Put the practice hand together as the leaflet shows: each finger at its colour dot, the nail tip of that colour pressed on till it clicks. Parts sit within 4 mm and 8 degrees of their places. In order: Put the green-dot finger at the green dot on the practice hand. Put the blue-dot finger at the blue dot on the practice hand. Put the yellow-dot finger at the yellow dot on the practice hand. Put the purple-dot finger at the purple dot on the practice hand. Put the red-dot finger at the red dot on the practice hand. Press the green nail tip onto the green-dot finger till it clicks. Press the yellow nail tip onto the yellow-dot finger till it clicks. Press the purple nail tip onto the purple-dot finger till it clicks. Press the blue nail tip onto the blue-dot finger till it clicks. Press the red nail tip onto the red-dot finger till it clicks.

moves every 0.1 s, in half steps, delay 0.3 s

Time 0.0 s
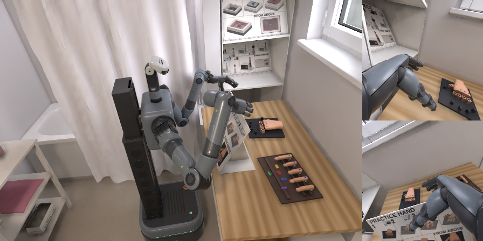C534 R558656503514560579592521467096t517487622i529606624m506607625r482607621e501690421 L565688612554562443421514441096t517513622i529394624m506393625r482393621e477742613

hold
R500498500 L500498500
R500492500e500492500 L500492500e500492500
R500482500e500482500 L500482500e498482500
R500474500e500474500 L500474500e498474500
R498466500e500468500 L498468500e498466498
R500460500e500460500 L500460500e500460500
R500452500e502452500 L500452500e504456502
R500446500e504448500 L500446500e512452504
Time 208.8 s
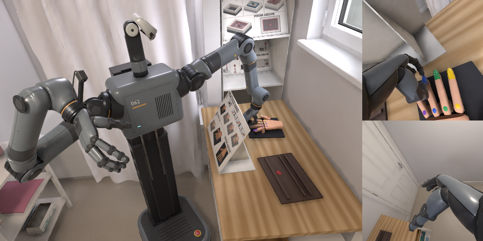C534 R458594369579560515502521402096t517487622i529606623m506607625r482607621e361628393 L586725551528596502595472514010t517473607i525436609m506456567r487459559e566592535

Lt501497498m500499498r500499498
hold
L498502499
hold
L498502499
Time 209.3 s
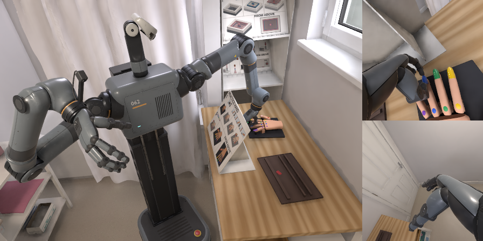C534 R458594369579560515502521402096t517487622i529606623m506607625r482607621e361628393 L587726551528596502595472513010t518473608i525436609m506456565r487458558e566593535

hold
hold
L500504500
hold
L498504499
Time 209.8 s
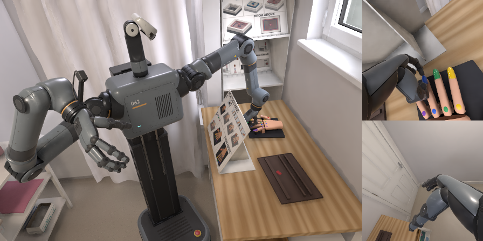C534 R458594369579560515502521402096t517487622i529606623m506607625r482607621e361628393 L586726551528596502595472513010t518473608i525436609m506455565r487458558e566593535

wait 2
Lt501498499i500503499m500500499r500500499
L500502500t500499500i500501500
L500500500t500501500i500499500m500500501r500500501
L499498502t500502500i500498500m500500501r500500501
L495496503t500502500i500497500
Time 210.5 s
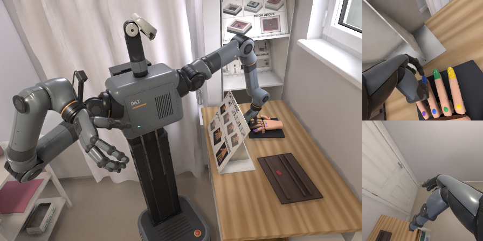C534 R458594369579560515502521402096t517487622i529606623m506607625r482607621e361628393 L586726551528596502595472513010t518473608i525437608m506455564r487458557e566593535

L491492503t500503500i500497500
L486494504t500503500i500497500
L484502505
L491508503t500500499i500498500m500501504r500501503
L497512501t500499500m500501507r500502506
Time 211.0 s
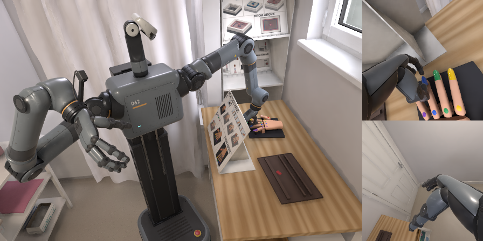C534 R458594369579560515502521402096t517487622i529606623m506607625r482607621e361628393 L586725551528596502595472514015t517476608i526434608m506455565r487458558e566592535

L500512500t500499500m500501507r500502506
L500510500m500500505r500501505
L500510500
hold
L498508499
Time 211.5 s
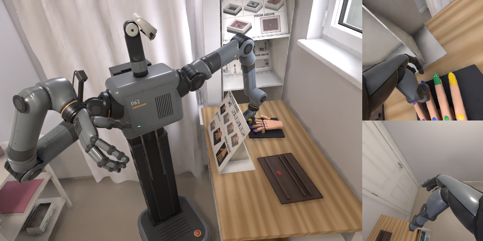C534 R458594369579560515502521402096t517487622i529606623m506607625r482607621e361628393 L583727552528596502595472514016t517476607i526431608m506457571r487460563e566593535

L496508499
Lt500501502
L498508499
hold
Lt500501503
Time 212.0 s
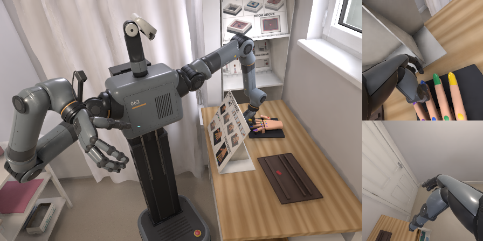C534 R458594369579559515502521402096t517487622i529606623m506607625r482607621e361628393 L583727552529596502595471514016t517476606i526431608m506456573r487460566e566593535

hold
hold
L506498502
L511490506
L518494515
L516502520t500500499m500500501
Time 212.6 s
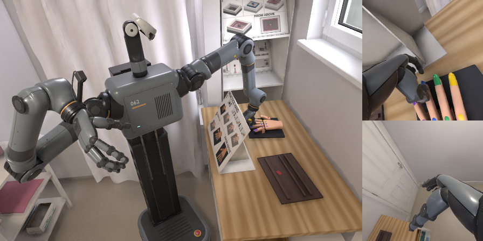C534 R458594369579559515502521402096t517487622i529606623m506607625r482607621e361628393 L583727552528596502595472514016t517477607i526431608m506456573r487460566e566593535

L508508515t500499498r500500501
L501510504
L499508496
L503504492
hold
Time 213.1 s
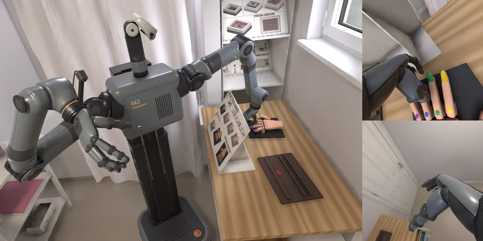C534 R458594369579560515502521402096t517487622i529606623m506607625r482607621e361628393 L586727555528596502595472514016t517477608i526431608m506456574r487460566e566594536

hold
L498500499
Lm500500501
hold
hold
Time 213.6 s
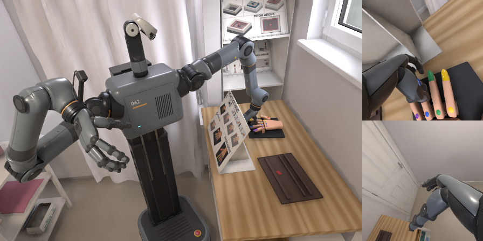C534 R458594369579560515502521402096t517487622i529606623m506607625r482607621e361628393 L587728554528596502595472514016t517476608i526431608m506456574r487460566e566595536

L501500498
L501500496
hold
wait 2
L499500497
hold
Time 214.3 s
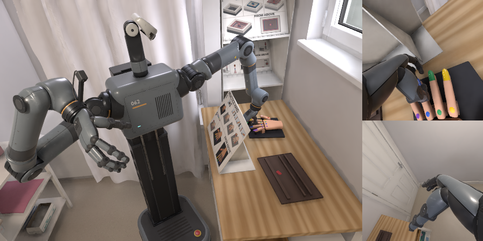C534 R458594369579560515502521402096t517487622i529606623m506607625r482607621e361628393 L587728554528596502595472514016t517476607i526431608m506456575r487460566e566595536

L499500496
hold
hold
hold
hold
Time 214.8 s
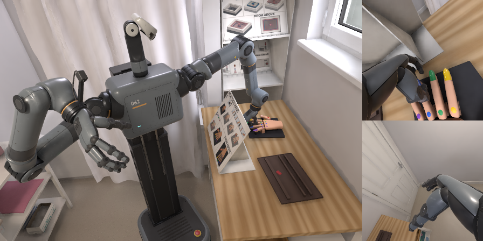C534 R458594369579560515502521402096t517487622i529606623m506607625r482607621e361628393 L586728553528596502595472514016t517476607i526431608m506456575r487460566e566595536

L501478503
L500460506500502500500
L499466523502506501500
L499482540502510501500
L501498549504512501500
L503510547504512499500
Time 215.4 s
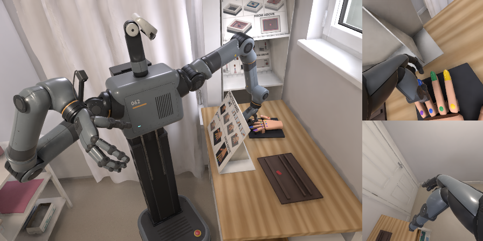C534 R458594369579560515502521402096t517487622i529606623m506607625r482607621e361628393 L587723554528596502595472512016t517476607i526431608m506456575r487460566e566591534

L501522530
L499528510
L499524497
L500516494
L500508494
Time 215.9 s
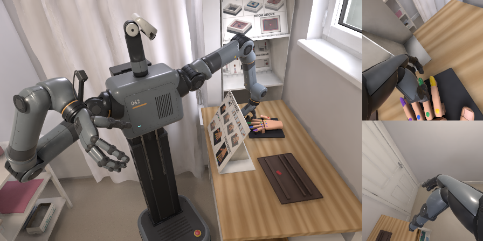C534 R458594369579560515502521402096t517487622i529606623m506607625r482607621e361628393 L587725565528596502596472504016t517476607i526431608m506456575r487460566e566593536

L499502496
L499500497
hold
hold
L501494498t500501500i500499500
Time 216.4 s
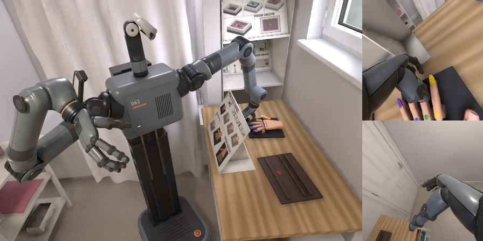C534 R458594369579560515502521402096t517487622i529606623m506607625r482607621e361628393 L586728563528596502596472504016t517476607i526431608m506456575r487460566e566597537

L501486498
L498470499
L500456494499498502500
L508456465497484503500
L515466431496468505500
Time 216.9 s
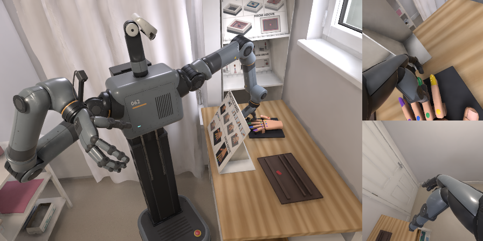C534 R458594369579560515502521402096t517487622i529606623m506607625r482607621e361628393 L587726563528596502596472504017t517477607i526430608m506456575r487460566e566595536

L520482408496460507500
L524494398494456506500
L525500394492454506500
L523502394492456506500
L523500394494456506500
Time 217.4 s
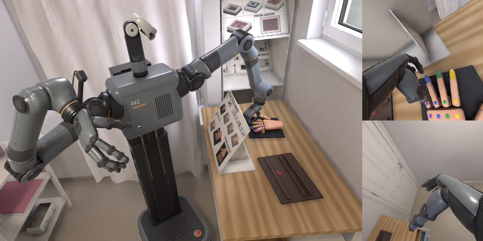C534 R458594369579560515502521402096t517487622i529606623m506607625r482607621e361628393 L590717547523597506593476527017t517477607i526430608m506456575r487460566e565587532

L522500396494454506500
L523500394492454506500
L522500396492456506500
L524500396494456506500
L522500396494456506500
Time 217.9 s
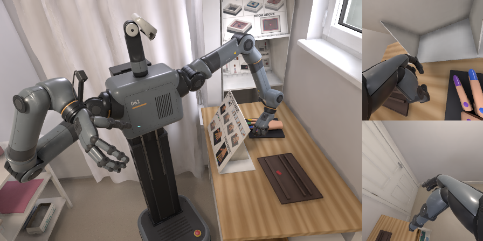C534 R458594369579560515502521402096t517487622i529606623m506607625r482607621e361628393 L596717518515599508574484565017t517477607i526430608m506456575r487460566e566590532

L523500394492454504500
L523500394492454504500
L522504398492456506500
L524510398492456506500
L521530406492458504500
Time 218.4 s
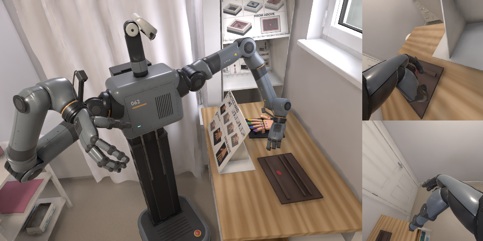C534 R458594369579560515502521402096t517487622i529606623m506607625r482607621e361628393 L602717489506600507540492591017t517477607i526430608m506456575r487460566e568596533

L520550416494460500500e512564489
L513556435496468501500
L510548453496478499500
L504528476
L501510496499496497500
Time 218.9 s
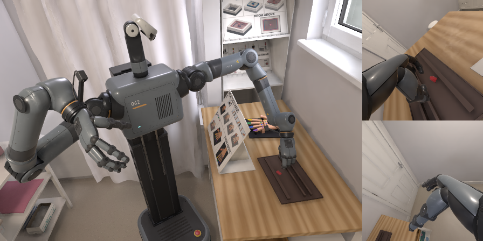C534 R458594369579560515502521402096t517487622i529606623m506607625r482607621e361628393 L607725464499600501503499600017t517477607i526430608m506456575r487460566e571609531

hold
hold
hold
hold
L494516492
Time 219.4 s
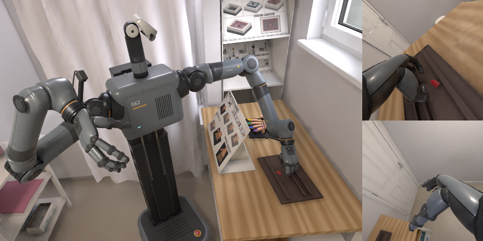C534 R458594369579560515502521402096t517487622i529606623m506607625r482607621e361628393 L608730459500600500495500600017t517477607i526430608m506456575r487460566e572617530

L488532485
L489534488
L497526497
L500516500
hold
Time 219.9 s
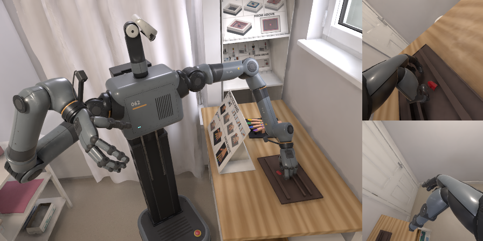C534 R458594369579560515502521402096t517487622i529606623m506607625r482607621e361628393 L607733458500600500495500600017t517477607i526430608m506456575r487460566e572620529

Li500500501
hold
Lt500501501i500499501
hold
L499502502
L498500499
L495498496
L494498494i500499501
L492498491
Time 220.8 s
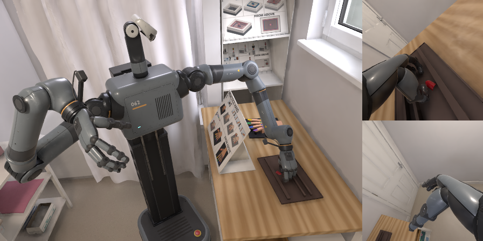C534 R458594369579560515502521402096t517487622i529606623m506607625r482607621e361628393 L606736457500600500495501600017t517477607i526431609m506456575r487460566e572623528

L491498490
L492500491
L494500494i500501499
L494500494
hold
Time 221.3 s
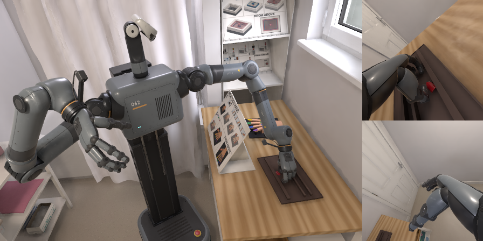C534 R458594369579560515502521402096t517487622i529606623m506607625r482607621e361628393 L605736455500600500495500600018t517478608i526429610m506456575r487460566e572623528

hold
Li500499500
hold
hold
L499486502i500499501
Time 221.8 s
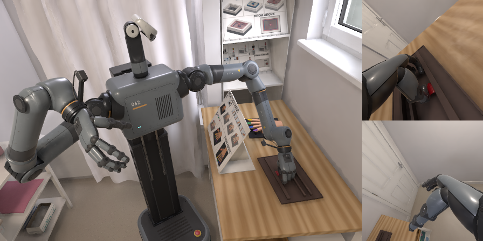C534 R458594369579560515502521402096t517487622i529606623m506607625r482607621e361628393 L604736454500600500495500600018t517478608i526431609m506456575r487460566e572623528

L500476506500496500500
L499480510502492501500
L497492516502490501500
L496498518500488500500
L494502517500488500500
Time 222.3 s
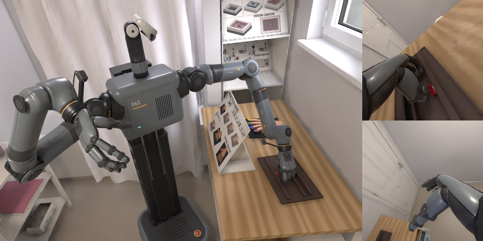C534 R458594369579560515502521402096t517487622i529606623m506607625r482607621e361628393 L604733454500600500494500600019t517478608i526429609m506456575r487460566e572621529

L494502517500488500500
L495500515500490500500
L496506513500492500500
L497514509500494500500
L496520505500496500500
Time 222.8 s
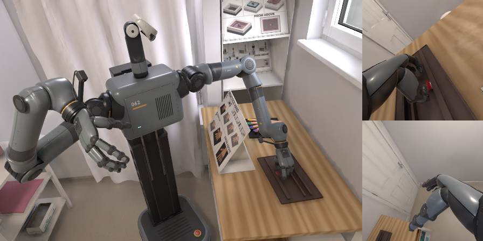C534 R458594369579560515502521402096t517487622i529606623m506607625r482607621e361628393 L602732459500600500483500599019t517478608i526429609m506456575r487460566e569620534

L497520501
L498512499
hold
L500504500
Lt500499500
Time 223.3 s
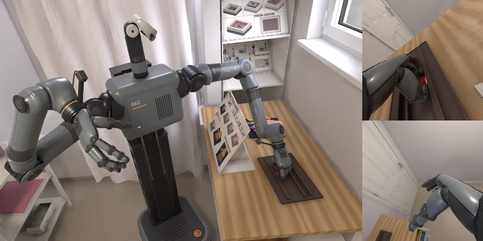C534 R458594369579560515502521402096t517487622i529606623m506607625r482607621e361628393 L601736461500600500478500598018t517478608i526430609m506456575r487460566e567624537

Lt500499499
hold
hold
Li500499500
hold
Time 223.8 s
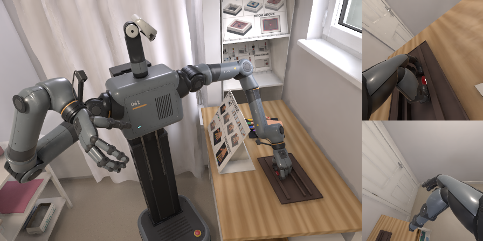C534 R458594369579560515502521402096t517487622i529606623m506607625r482607621e361628393 L601736461500600500478500598018t517478607i526430609m506456575r487460566e567624537

L497500501
L497496501t500500501
hold
hold
hold
Li500500501
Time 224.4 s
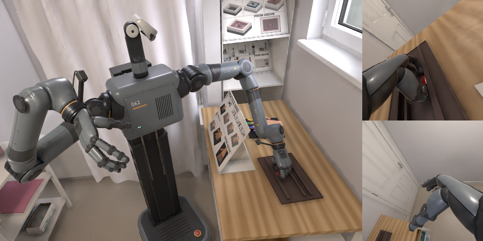C534 R458594369579560515502521402096t517487622i529606623m506607625r482607621e361628393 L601736461500600500478500598018t517477607i526429609m506456575r487460566e567624537

Lt500499500
Lt500495500i499505500
hold
Li499506499
Li499506500
hold
Lt500502499i500501499
Lt501500499i500502498m500500498r500500499
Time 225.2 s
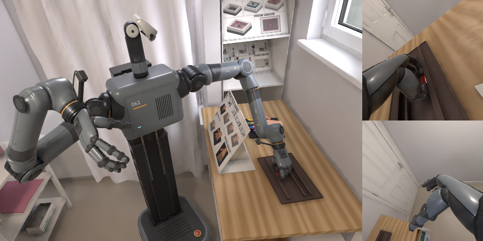C534 R458594369579560515502521402096t517487622i529606623m506607625r482607621e361628393 L601736461500600500478500598011t517473608i526433609m506456575r487460566e567624537

Lt501498499m500500497r500500497
Lt501497499i500505499
Lt500497499m500500497r500500497
Lm500500497r500500497
Lt500496499m500500497r500500497
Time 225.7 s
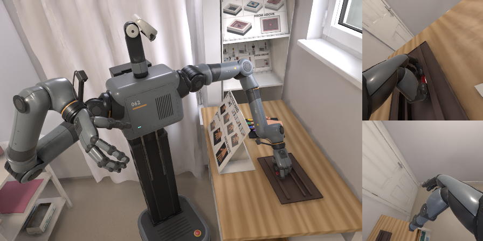C534 R458594369579560515502521402096t517487622i529606623m506607625r482607621e361628393 L601736461500600500478500598010t518473607i526436608m506456573r487460565e567624537

Li500505498m500500497
Lm500500497r500499498
hold
hold
hold
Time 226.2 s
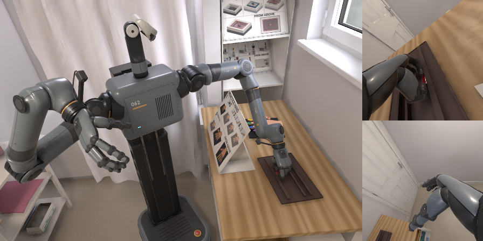C534 R458594369579560515502521402096t517487622i529606623m506607625r482607621e361628393 L601736461500600500478500598010t517472607i525437609m506456568r487460561e567624537

L500494500
L502488501
L502482501
L504478499i500504498m500499499r500499499
L502486501t502498499i500503499m500499500r500499500
Lm500500501r500500501
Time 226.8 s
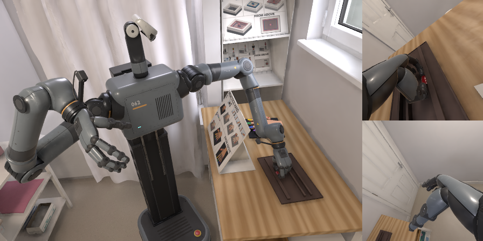C534 R458594369579560515502521402096t517487622i529606623m506607625r482607621e361628393 L601735461499600500478500598009t517472608i525437609m506456567r487459559e567623537

Lt501498499
hold
hold
L503464509500508500500
L503432522503520499500
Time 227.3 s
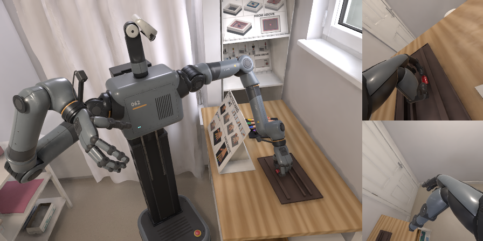C534 R458594369579560515502521402096t517487622i529606623m506607625r482607621e361628393 L602732461500600500478500598010t517473608i525437609m506456567r487458560e567620538

L502426545504534499500
L502438568504546499500
L504460590506556500500t501497499i500504498
L502484600507560498500m500500499r500500499
L504498607507560498500i500505498
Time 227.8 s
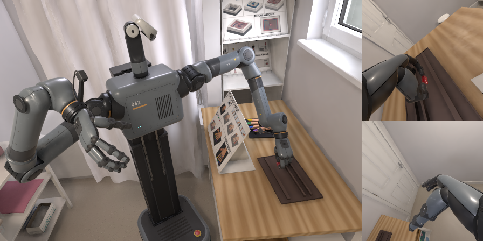C534 R458594369579560515502521402096t517487622i529606623m506607625r482607621e361628393 L602721466501600502493498600009t517472608i525437609m506456568r487458560e568606536

L504500607509560499500
L502500606509560499500
L502500606509562499500
L502500606507562498500
L504500607507560498500
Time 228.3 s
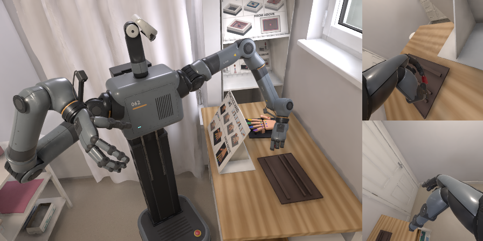C534 R458594369579560515502521402096t517487622i529606623m506607625r482607621e361628393 L604716492506600506545492589009t517473608i525437609m506456567r487458559e568597533

L504502607506560496500
L504502607504560493500
L502500606504560493500
L502498606504562493500m500500499
L503498604502562494500
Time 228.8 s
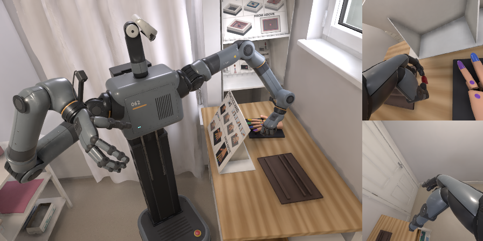C534 R458594369579560515502521402096t517487622i529606623m506607625r482607621e361628393 L605716520513599506585486550009t517473608i525437609m506456567r487459559e567599535

L505500605502560494500
L505500605503558492500
L504500607501560492500
L505506605501560492500
L505516599501558492500
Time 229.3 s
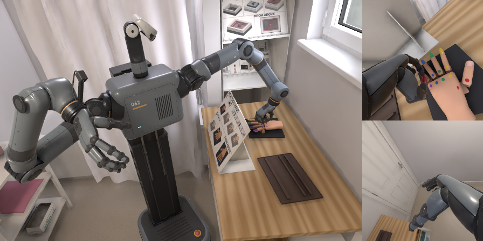C534 R458594369579560515502521402096t517487622i529606623m506607625r482607621e361628393 L607716549521598497598479496010t517473608i525437609m506456566r487459559e566597536

L503528579500548494500
L502534558499534496500
L502524530501518498500
L501508509
hold
